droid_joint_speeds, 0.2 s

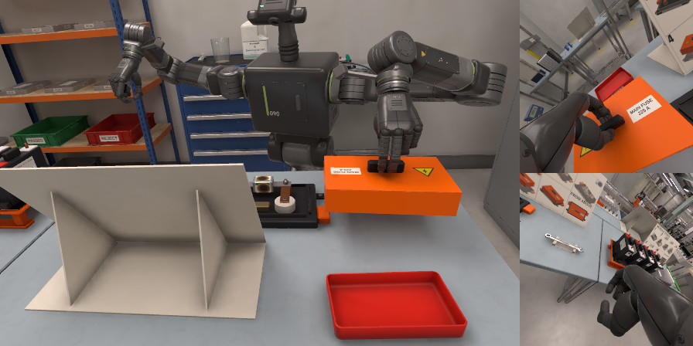R joints 90 103 -41 120 -80 87 -159, 342 -439 194, 0 0 -100, 100 0 0, 5, tips 17 32 107, 18 62 107, 6 44 74, -10 40 66, -21 39 60. L joints 121 75 -85 118 74 -91 58, 472 366 152, 1 0 -100, -95 -32 -1, 11, tips 15 -35 124, 23 -60 125, 6 -61 125, -10 -43 56, -22 -42 51. Torso joints 179. Base. Camera 1120 429 467, -78 -42 -46, -44 90 -8

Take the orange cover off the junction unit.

[0.00, 0.00, 0.00, 0.00, 0.00, 0.00, 0.00, 0.94, 0.000, 0.000, 0.000, 0.000, 0.000, 0.000, 0.000, 0.000, 0.000, 0.000, 0.000, 0.000, 0.000, 0.000, 0.000, -0.15, 0.47, 0.06, -0.23, -0.01, 0.29, -0.65, 1.00, 0.000, 0.000, 0.000, 0.000, 0.000, 0.000, 0.000, 0.000, 0.000, 0.000, 0.000, 0.000, 0.000, 0.000, 0.000, 0.000, 0.000, 0.000, 0.00]
